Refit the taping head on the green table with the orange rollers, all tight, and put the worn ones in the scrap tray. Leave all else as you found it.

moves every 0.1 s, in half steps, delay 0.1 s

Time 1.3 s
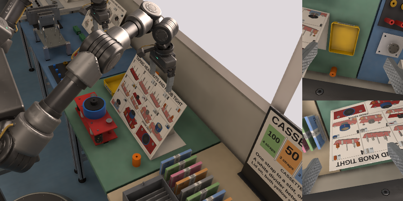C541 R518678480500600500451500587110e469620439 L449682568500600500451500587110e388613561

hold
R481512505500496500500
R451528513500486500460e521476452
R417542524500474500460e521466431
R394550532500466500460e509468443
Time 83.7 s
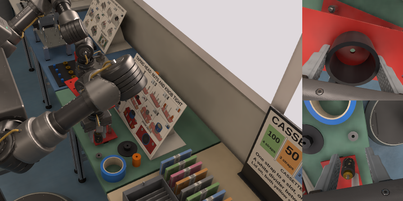C541 R458734454500600500413500451042e487625416 L437715513500600500570500429073e404624558

R495502525 L425508582500444500500e421510574
R493502549500500500507 L431514585499444502500e420518572
R489504575 L439522587499442502500e422528568
R489504588 L445530588500440500500e426536561
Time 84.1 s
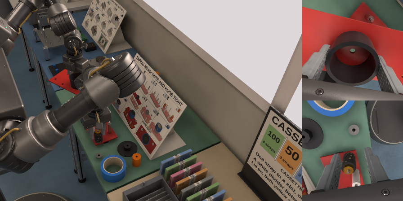C541 R457735462500600500413500451039e485626422 L425718527500600500590500456073e388628572

R489504579 L453542586500440500500e433544556
R492504558 L460554581502440501500e443550551
R496502530 L472566574502440501500e455560546
L480576567502440501500e464564542
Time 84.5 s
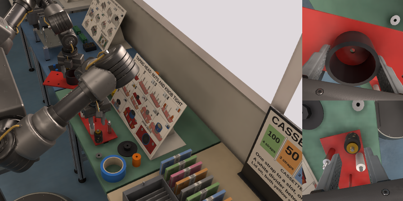C541 R455735474500600500413500451039e481628432 L417728543500600500600500495073e377638583

L487584564500442500500e473570535
L489586560500444500500e476568530
L490588554500450500500e481566526
L490584545500456500500e487560518
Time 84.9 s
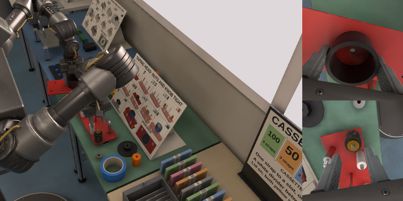C541 R455735475500600500413500451039e481628432 L415745555500600500595500533073e372651589

L494572531500466500500e496550511
L496558519500474500500e498542508
L500540507e505530503
L499526502e507520500
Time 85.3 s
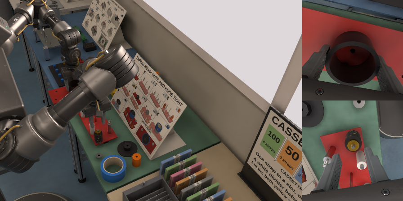C541 R455735475500600500413500451039e481628432 L414758560500600500587500549073e371660591

L501512498e504508500
Le500504500
L498500499
hold
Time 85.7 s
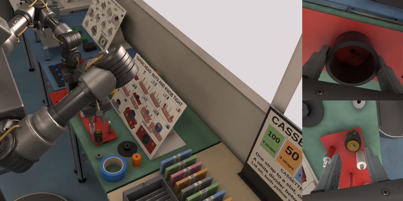C541 R455735475500600500413500451039e481628432 L414760560500600499587500549073e371662592

L500498500502498501500
hold
hold
hold
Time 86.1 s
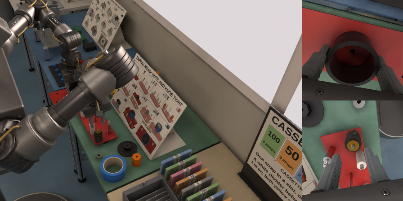C541 R455735475500600500413500451039e481628431 L414760560500600500587500550073e371661591

L500496500500500500500
hold
hold
hold
L499500497500500500519
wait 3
